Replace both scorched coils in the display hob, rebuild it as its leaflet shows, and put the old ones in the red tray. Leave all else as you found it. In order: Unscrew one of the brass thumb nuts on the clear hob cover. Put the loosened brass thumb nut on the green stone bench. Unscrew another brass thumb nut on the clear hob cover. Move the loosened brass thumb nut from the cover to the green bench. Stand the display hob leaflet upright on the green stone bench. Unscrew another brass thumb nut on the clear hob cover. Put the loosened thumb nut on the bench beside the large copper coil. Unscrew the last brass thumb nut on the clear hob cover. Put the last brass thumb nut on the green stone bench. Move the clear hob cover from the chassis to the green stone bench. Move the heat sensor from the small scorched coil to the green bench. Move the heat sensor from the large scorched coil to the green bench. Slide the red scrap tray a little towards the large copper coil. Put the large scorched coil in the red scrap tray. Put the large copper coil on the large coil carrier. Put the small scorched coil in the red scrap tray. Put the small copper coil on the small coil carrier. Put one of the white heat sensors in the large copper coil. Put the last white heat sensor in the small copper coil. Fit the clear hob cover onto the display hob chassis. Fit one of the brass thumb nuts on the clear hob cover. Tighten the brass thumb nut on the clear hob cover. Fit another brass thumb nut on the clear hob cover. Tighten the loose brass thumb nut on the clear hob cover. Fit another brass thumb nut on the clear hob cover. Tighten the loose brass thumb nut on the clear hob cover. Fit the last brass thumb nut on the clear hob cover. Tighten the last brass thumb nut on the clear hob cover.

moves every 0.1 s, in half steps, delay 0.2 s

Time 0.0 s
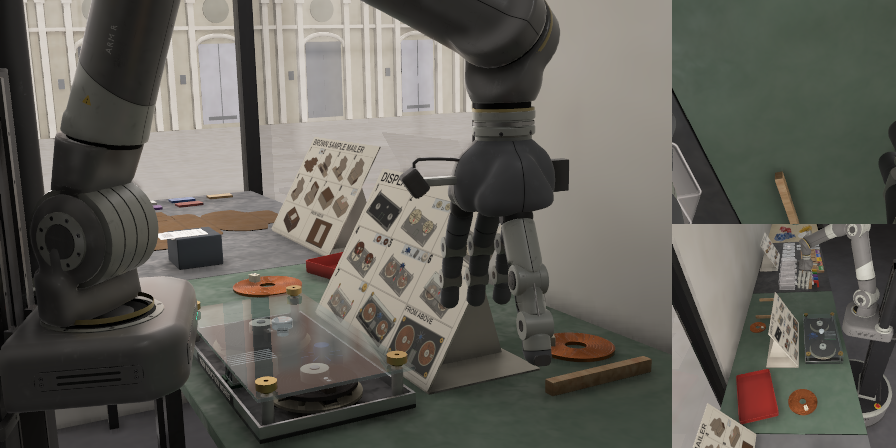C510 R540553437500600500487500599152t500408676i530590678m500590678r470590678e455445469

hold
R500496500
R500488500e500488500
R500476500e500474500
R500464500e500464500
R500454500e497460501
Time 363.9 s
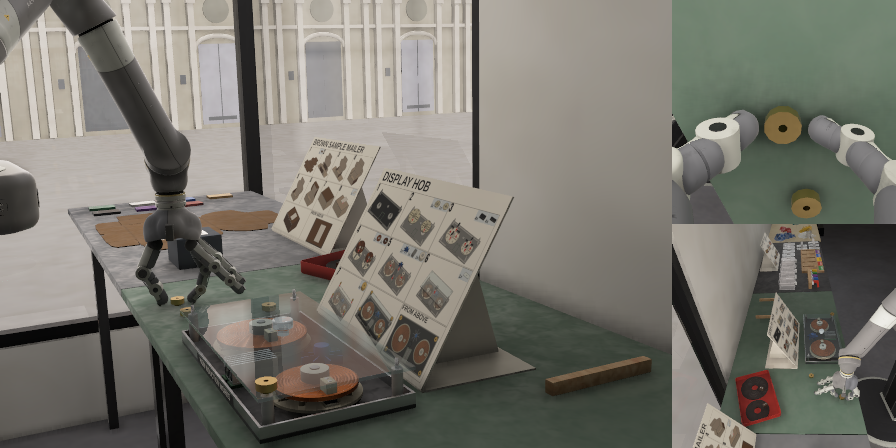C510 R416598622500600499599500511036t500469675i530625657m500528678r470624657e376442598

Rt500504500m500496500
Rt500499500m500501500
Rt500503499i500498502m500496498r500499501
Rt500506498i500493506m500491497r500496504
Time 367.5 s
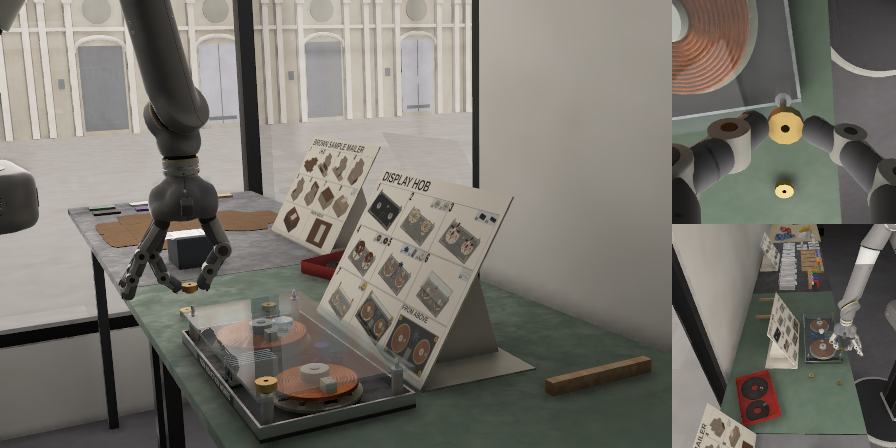C510 R436577563500600500402500480023t500477675i530599675m500523677r470606672e414415537

R500512500
hold
hold
hold
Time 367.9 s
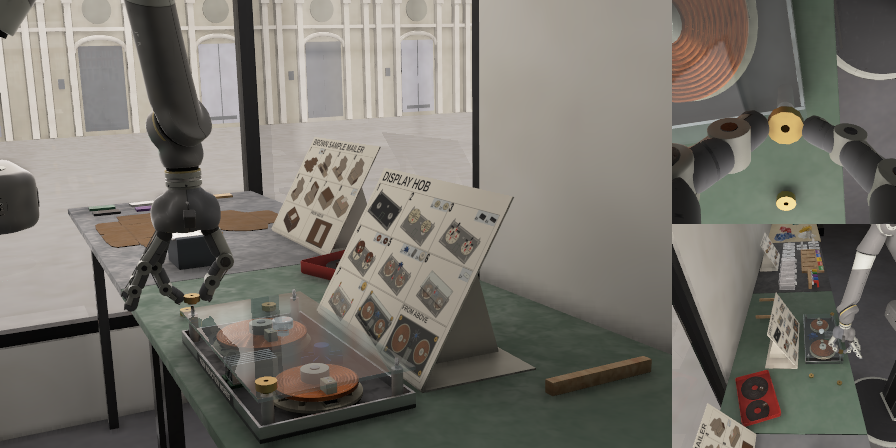C510 R436580563500600500402500480023t500477675i530599675m500523677r470606672e416417540

hold
R500502500501500503500
R500504500
R501506498
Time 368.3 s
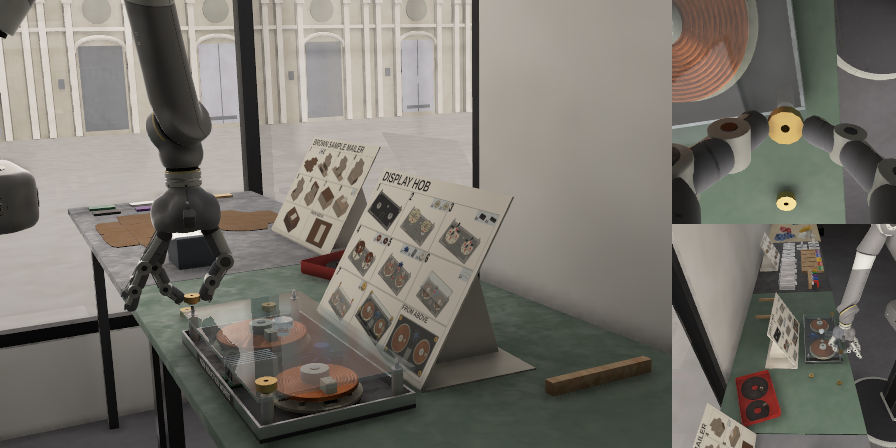C510 R436580563500600500402500479023t500477675i530599675m500523677r470606672e416417539

R498508499
R500508500
R500506500
hold
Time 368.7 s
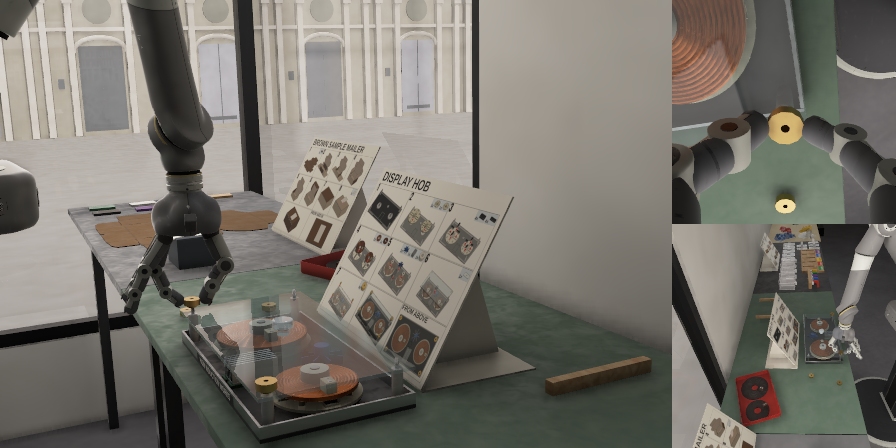C510 R436582563499600500402499480023t500477675i530599675m500523677r470606672e418418540

hold
hold
R501500498500546500500t500509497i500498500m500487496e489498519
R501500498500594500500m500486496
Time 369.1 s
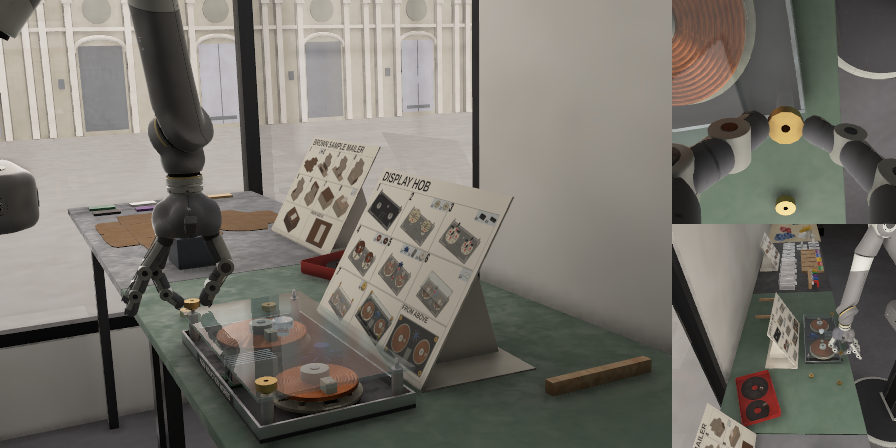C510 R436582563499600500401499485023t500477675i530598675m500523677r470606672e418418540

R500500500498610499500t500510497i500498501m500485496
R498500499498610499500i500498501
R500500500500608500500
R500500500500608500500
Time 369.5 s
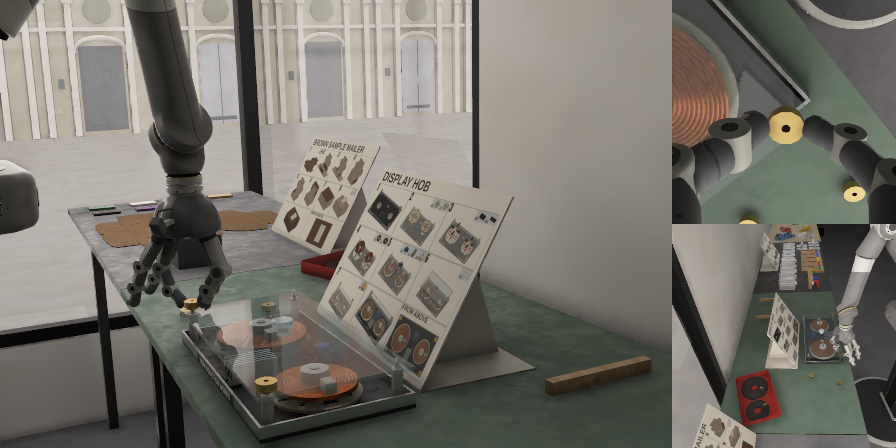C510 R436582563500600500416500555022t500477675i530596676m500523678r470606672e414418547

R500500500499608502500
R500500500499608502500
R500502500500608500500
R502502501498608499500
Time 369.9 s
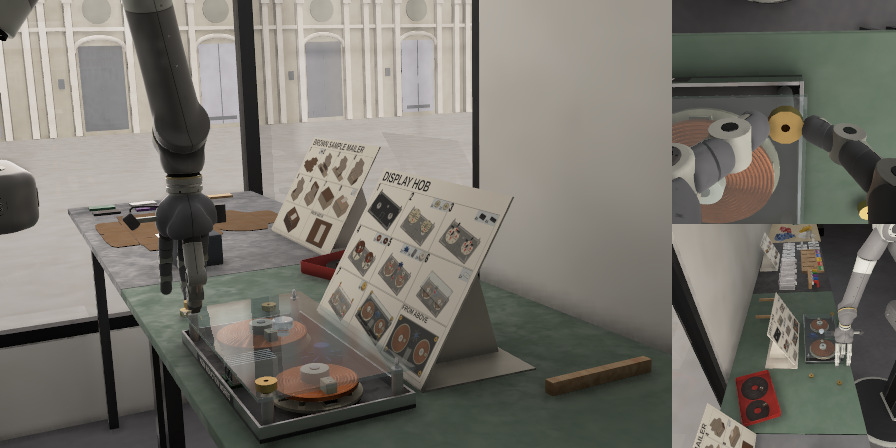C510 R436582563499600500486500599022t500477676i530595676m500523678r470606672e412418551

R502500501498608499500e479504534
R501500503500610500500
R502502501500608500500
R502502501500608500500e477508538
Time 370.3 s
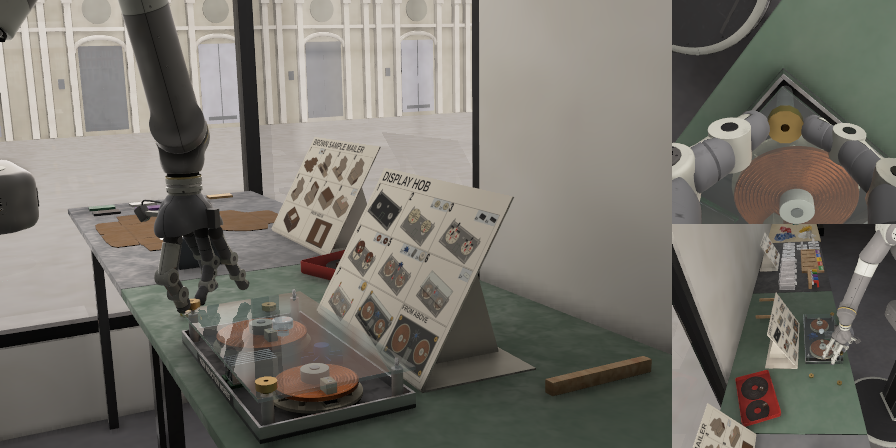C510 R436582563499600500566500576022t500477676i530595676m500522678r470606672e408419557

R502500501498608499500
R502500501498608499500
R502502501500608500500
R502502501500608500500
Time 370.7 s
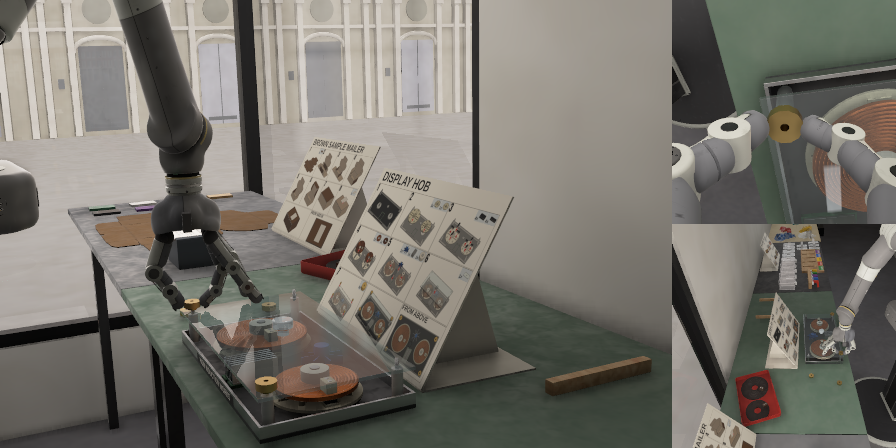C510 R436582563499600500600501501022t500477676i530595676m500522678r470606672e402421566

R502502501498608499500
R504502502498608499500
R503502499498608499500
R503502499500610500500
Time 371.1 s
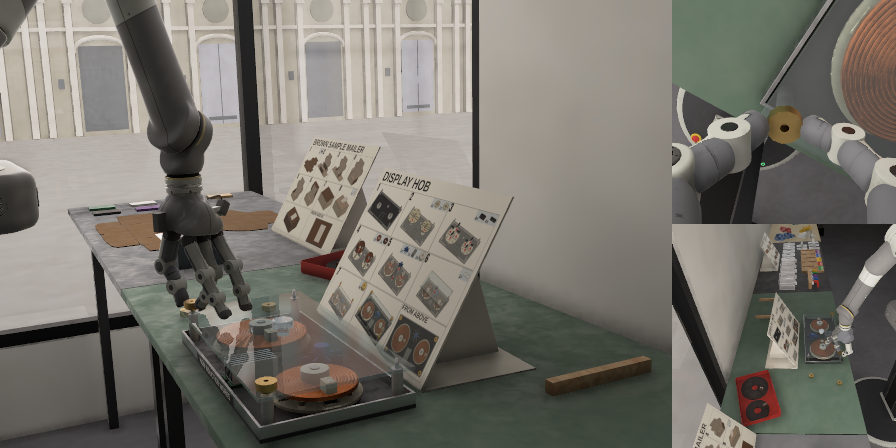C510 R436582563499600500567501426022t500477676i530595676m500522678r470606672e396424575

R503502499500610500500
R503500499498608499500e465530545
R501502498498606499500
R501502498498604499500t500510496
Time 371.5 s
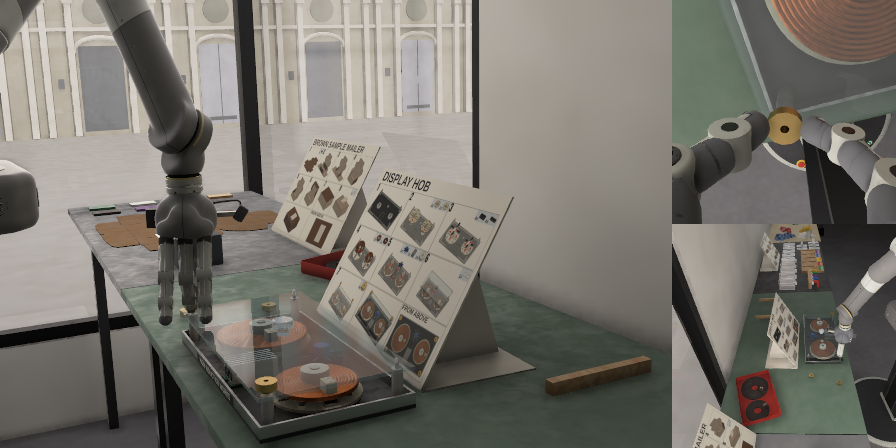C510 R436582563499600500488500401021t500477676i530595676m500522678r470606672e389429584

R501500498499602502500
R501502498499604502500
R501502498498604499500
R498500499498604499500
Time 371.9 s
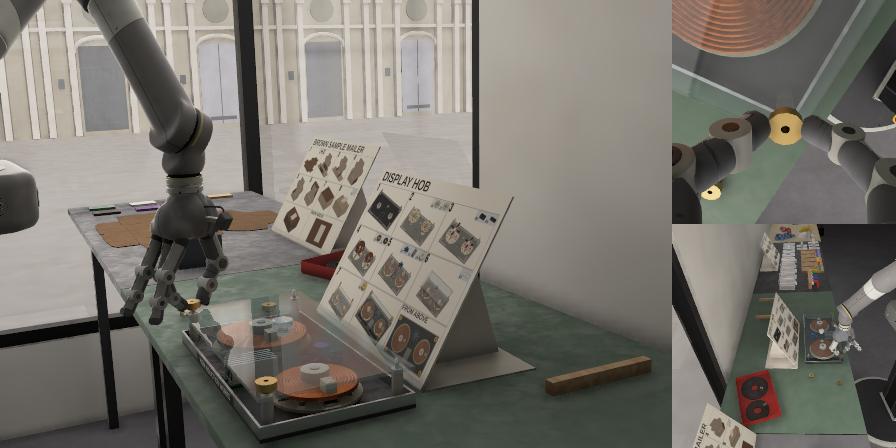C510 R436582563499600500420499441021t500478675i530595676m500522678r470606672e383436592

R498500499500602500500
R500502500500600500500
R500500500500576500500e480530523
R500500500500534500500
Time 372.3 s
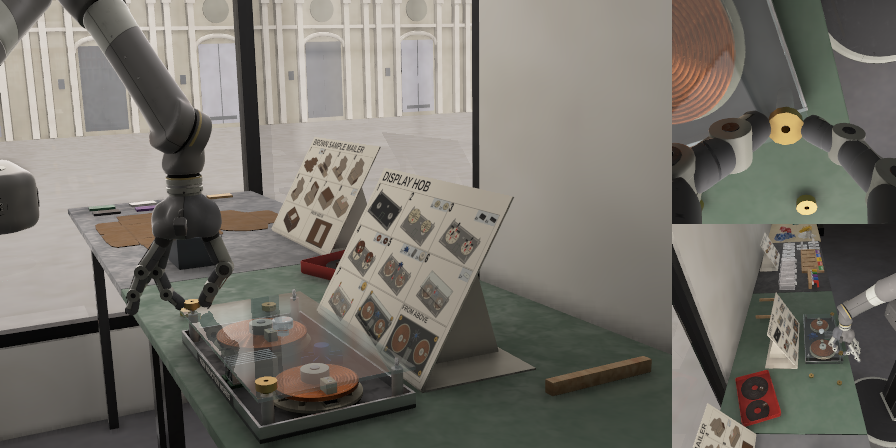C510 R436582563500600500401500516021t500478675i530595676m500523678r470606672e377443598

hold
hold
Rt500507497m500489496
R500500500500494500500t500502499m500496499r500501500
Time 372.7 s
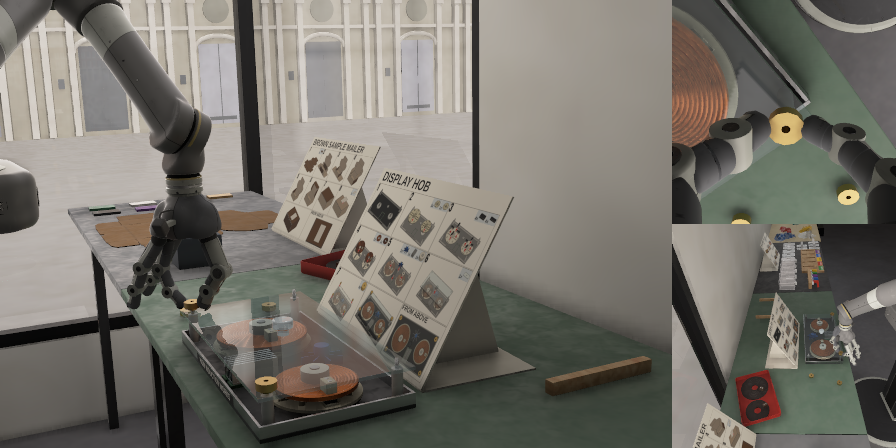C510 R436582563500600500405500531021t500478675i530595676m500523678r470606672e376445600

R500500500500482500500t500499500m500501500
R500500500500468500500t500498500m500502500
R500500500500444500500t500497500m500503500r500500501
R500500500500420500500r500498502
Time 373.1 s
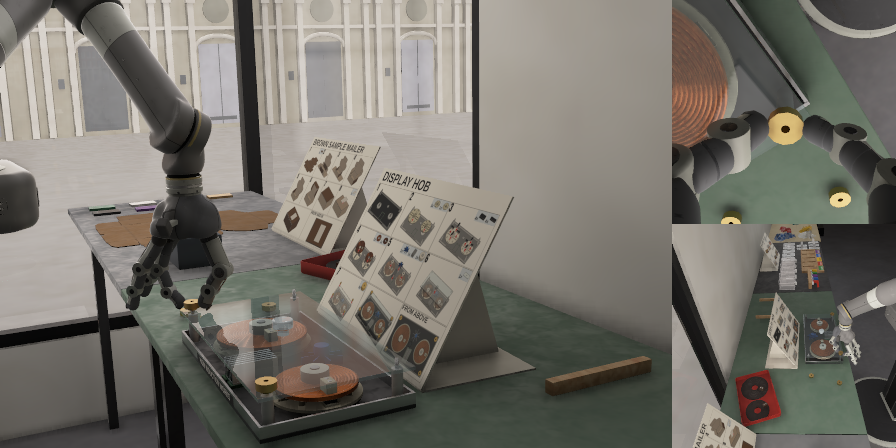C510 R436582563500600500402499518025t500476675i530595676m500524678r470606671e376444599

R500498500500406500500r500499501
R500498500500400500500t500498500i500509496r500506496
R500500500500398500500i500518490r500513491
R501500498500398500500t500498500i500519489r500510493
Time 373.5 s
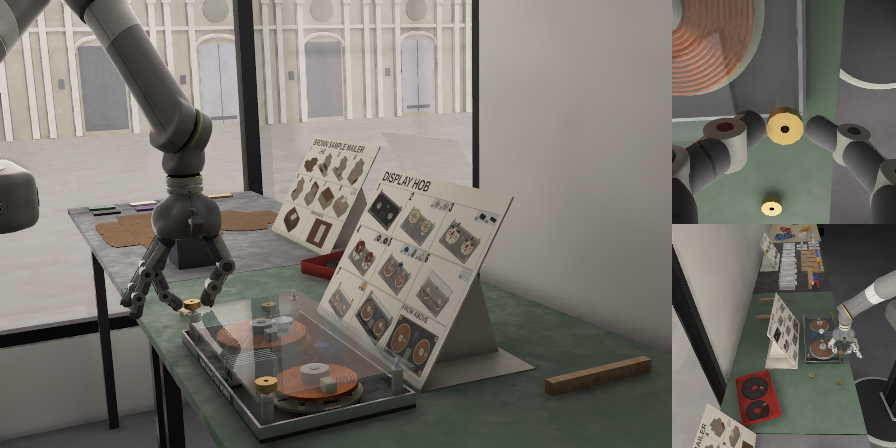C510 R436582563499600500413499451029t500474675i530597676m500526678r470606671e381437594

R500498500502396501500i500516489r500512490
R500498500502394501500i500513490r500509492
R500500500502392501500r500509492
R500500500500392500500i500506495r500507494
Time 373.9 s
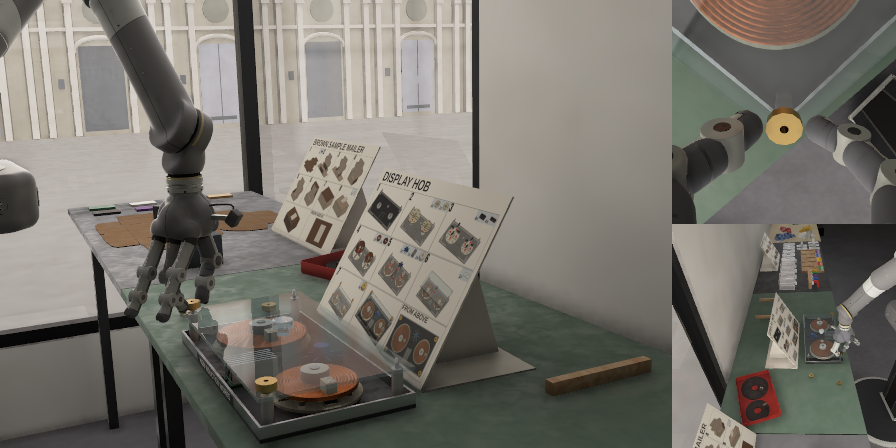C510 R436582563499600500476500403031t500472675i530619662m500526678r470617663e388430586

R500500500501392498500
R498498499502392501500r500505496e529478459
R501498498502394501500
R500500500500394500500
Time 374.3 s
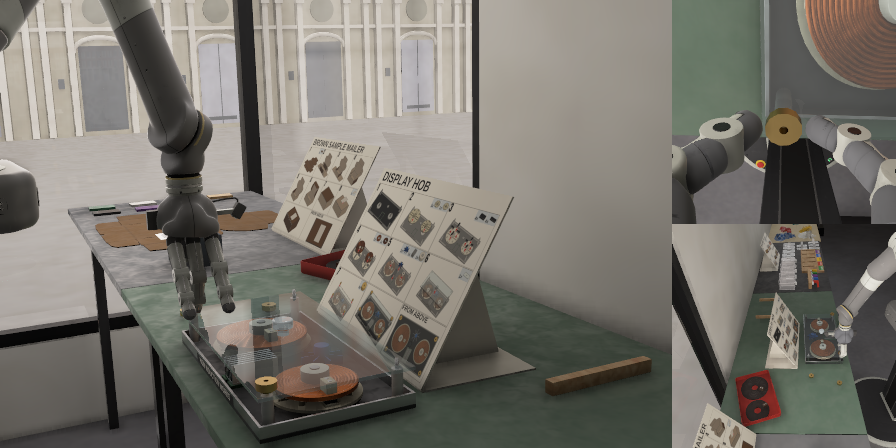C510 R436582563500600500557500418031t500472675i530625657m500526678r470623659e394424576

R500500500500392500500
R500500500502392501500
R501500498502392501500
R501498498500392500500
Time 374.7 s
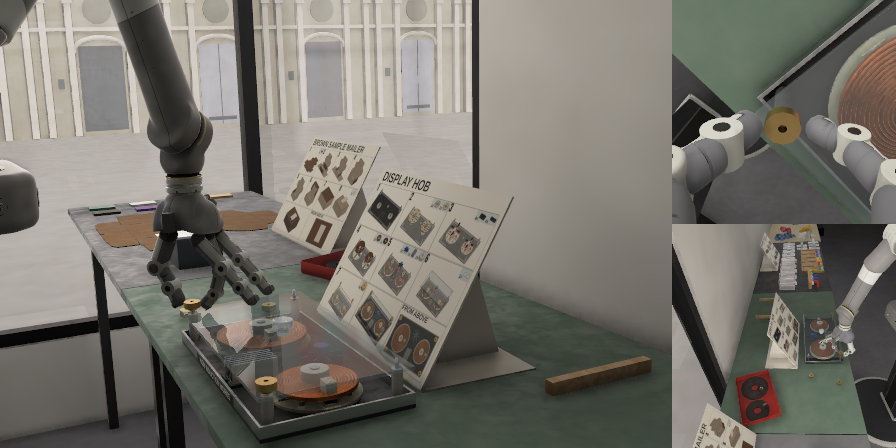C510 R436582563500600500599500488031t500472675i530625657m500526678r470625657e401421567

R498498499500394500500
R497500501500394500500e519496471
R500500500502394501500
R501500498502394501500
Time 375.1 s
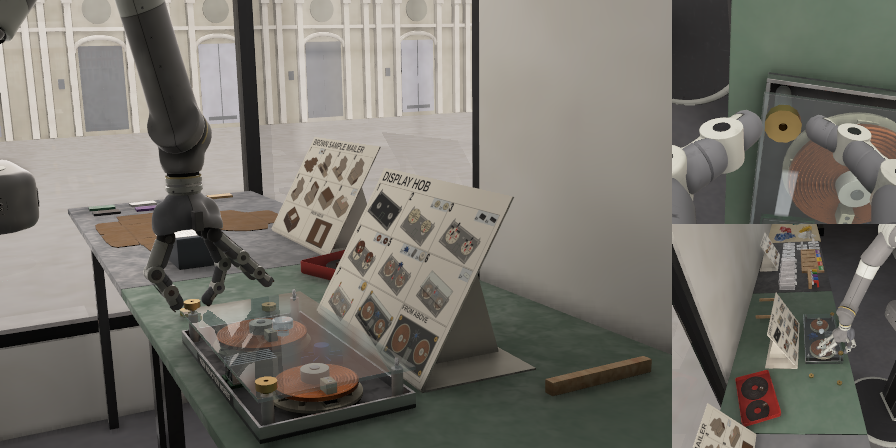C510 R436582563500600500575500566031t500472675i530625657m500526678r470625657e406419559

R501500498500394500500
R500500500500394500500
R499500502500392500500
R500500500500394500500
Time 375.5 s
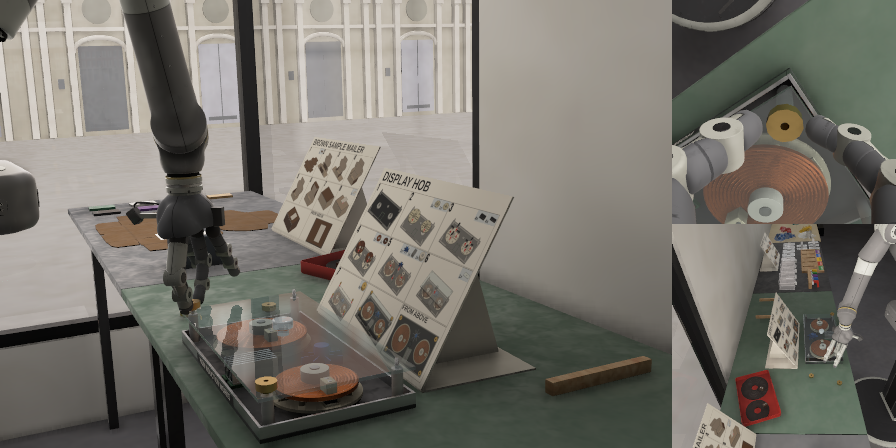C510 R436582563500600500501500600031t500472675i530625657m500526678r470625657e411418552

R501500498500394500500e511500481
R501498498500394500500
R500500500500394500500
R500500500502392501500
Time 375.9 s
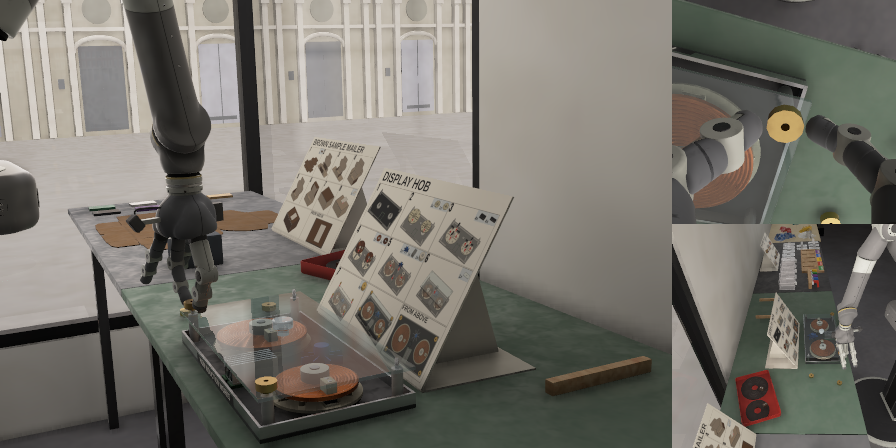C510 R436582563500600500426500567031t500472675i530625657m500526678r470625657e413418547

R500500500502392501500
R500502500500396500500e513502482
R500502500500432500500
R499500502500476500500
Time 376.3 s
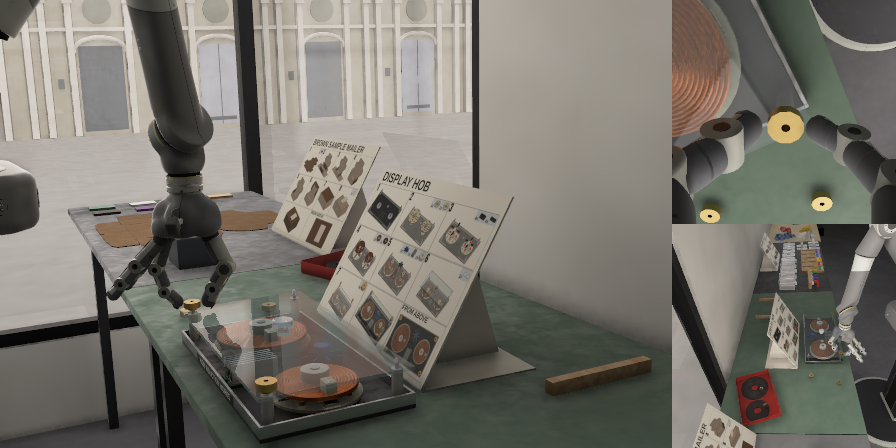C510 R436582563499600500401499490031t500472675i530625657m500526678r470625657e417418542

hold
hold
Rt500502501m500497500
Rt500504501m500495500
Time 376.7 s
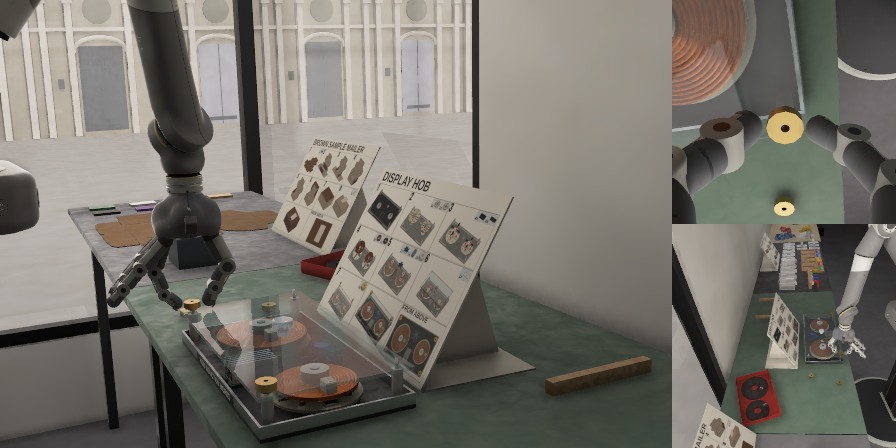C510 R436582563499600500402499479031t500472675i530625657m500526678r470625657e417418541

Rt500504500m500495500
Rt500502500m500499500
Rt500502499i500499501m500495498r500498502
Rt500506498i500496504m500490496r500495504
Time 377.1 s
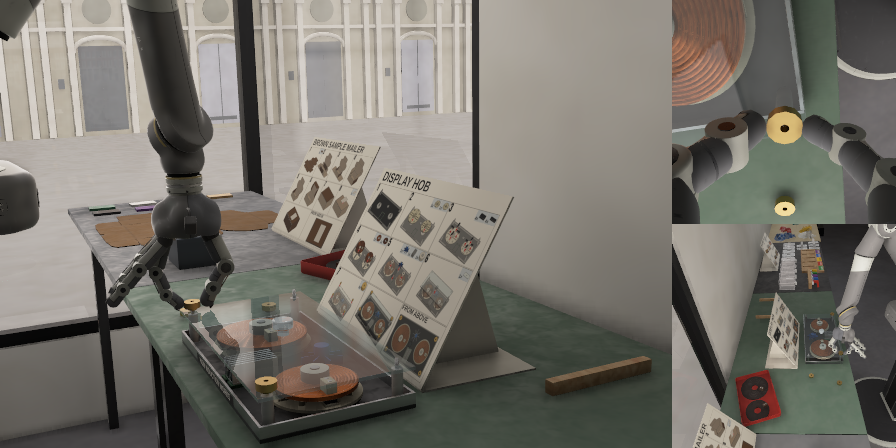C510 R436582563499600500402499479025t500475676i530625657m500523678r470625657e417418541

R501500498500502500500t500510496i500493506m500484494r500493506
R503500499500538500500i500492507r500492506
R502500501500584500500t500509497i500492506m500484495r500492506
R500498500500606500500i500492506r500492506
R500498500500610500500i500492506r500492505
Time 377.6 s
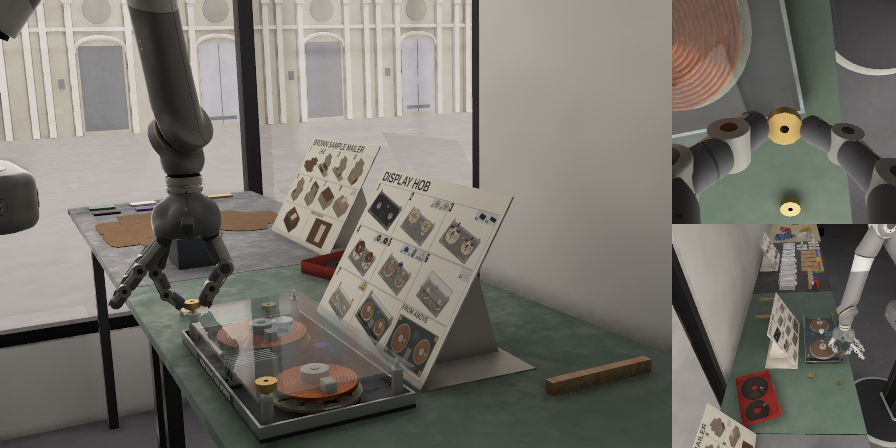C510 R436582563499600500400499501021t500477675i530617663m500522677r470617664e417418543

R502500501498610499500i500492505r500492505
R502500501498608499500i500495503r500492505e482500531
R502500501500608500500r500492505
R503500499500608500500i500496502r500492504
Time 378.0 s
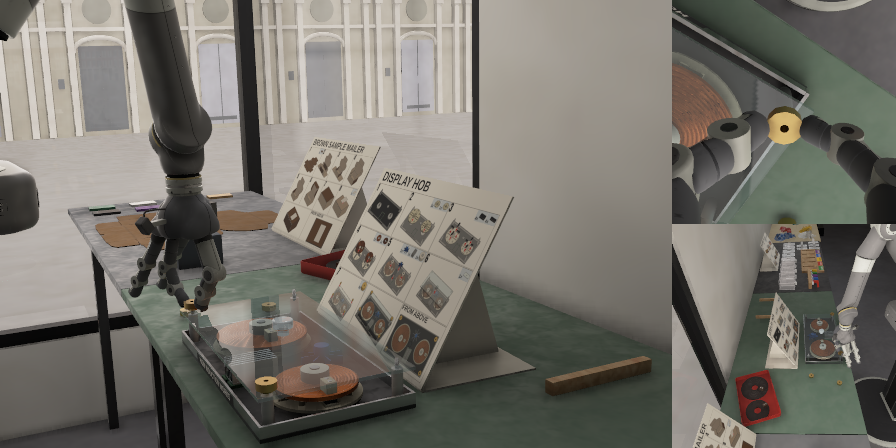C510 R436582563500600500434500576021t500477675i530607671m500521678r470607670e413418549

R503500499500608500500e481502529
R502500501500610500500i500495503r500496502
R501500498500610500500i500495502r500496502
R501500498499608502500
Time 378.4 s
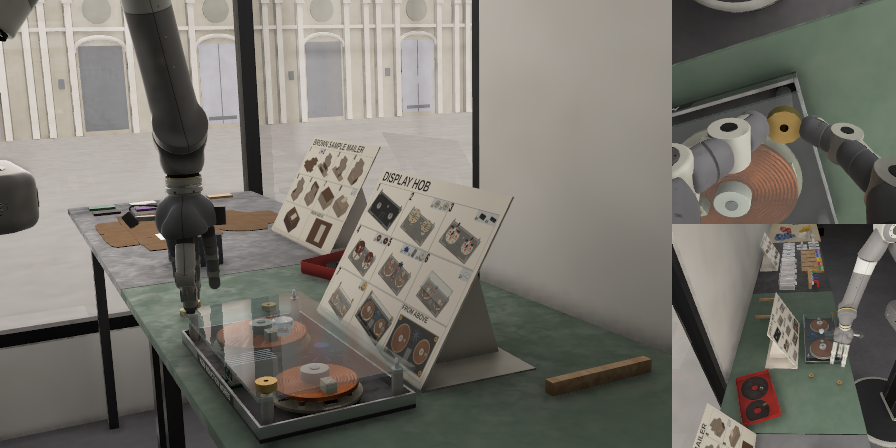C510 R436582563500600500514500599021t500477675i530603673m500521678r470598675e410418554

R501500498499608502500
R500500500498608499500i500496502r500499500
R501500498498608499500
R501500498500608500500
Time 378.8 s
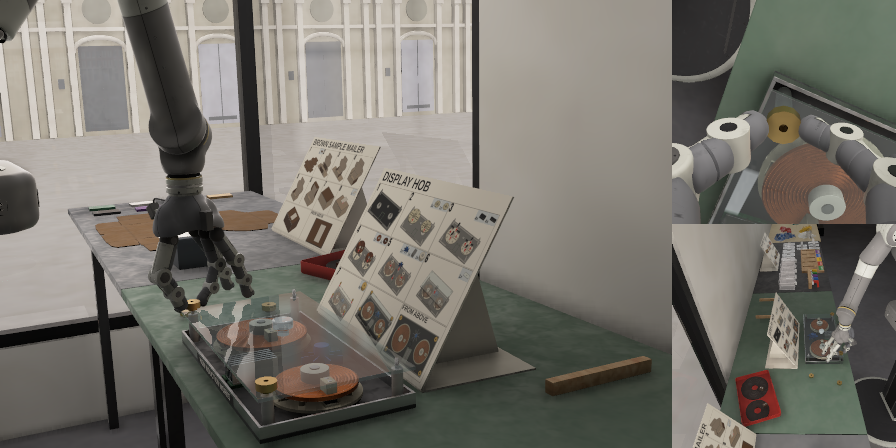C510 R436582563499600500589500546021t500476675i530598675m500521678r470594677e405419561

R501500498500608500500e472512544
R500500500499608502500
R500500500498608499500
R500500500498608499500
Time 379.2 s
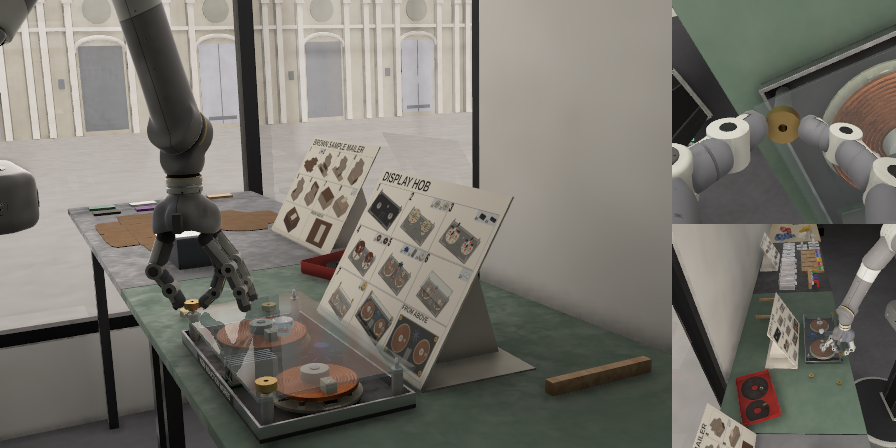C510 R436582563499600501596501473021t500476675i530595677m500520678r470594676e399422570

R500500500500608500500
R500500500500610500500
R500500500498610499500
R500500500498608499500
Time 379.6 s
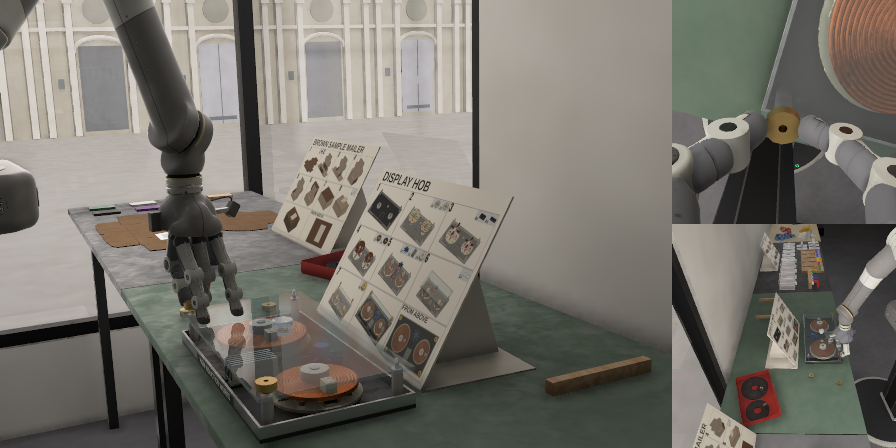C510 R436582563499600501544501410021t500476675i530595677m500520678r470594676e393426579

R502500501500606500500e465532543
R502502501500606500500
R502500501498604499500
R502500501500604500500
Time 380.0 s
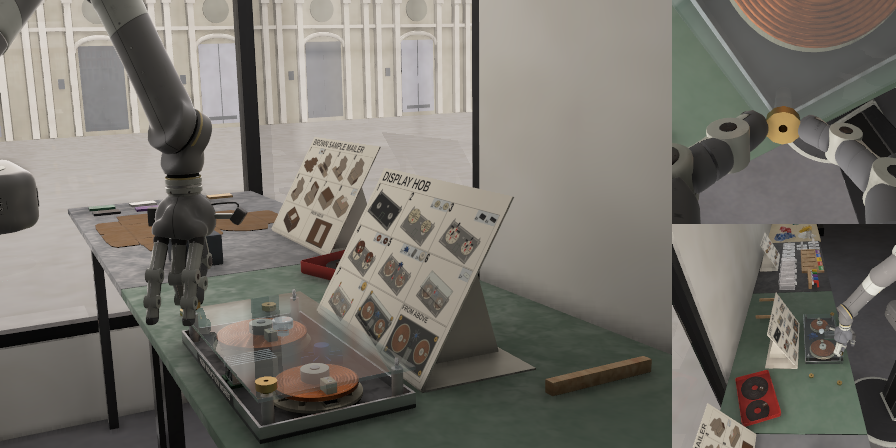C510 R436582563499600501462500407021t500476675i530595677m500520678r470594676e385433589

R502500501500604500500
R503500499499604502500
R502500501499602502500
R502500501498600499500
